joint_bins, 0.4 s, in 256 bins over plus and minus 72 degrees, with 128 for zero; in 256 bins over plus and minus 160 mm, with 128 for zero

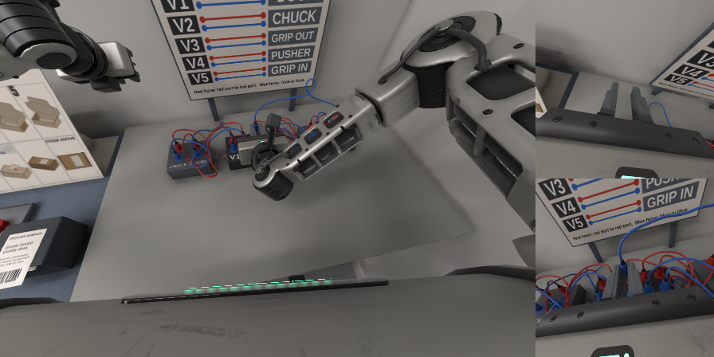R joints 90 8 -129 112 0 -91 -53, 489 5 127, 96 14 -23, 15 -99 0, 12. L joints 98 64 -97 114 48 -67 -110, 555 300 239, 75 13 -64, 17 -98 0, 23. Torso joints 425. Base. Head -3 57. Camera 110 -4 464, 54 -3 -84, -6 -100 0

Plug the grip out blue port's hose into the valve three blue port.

110 129 130 116 110 128 124 1 128 128 128 128 128 128 128 53 128 128 128 128 128 128
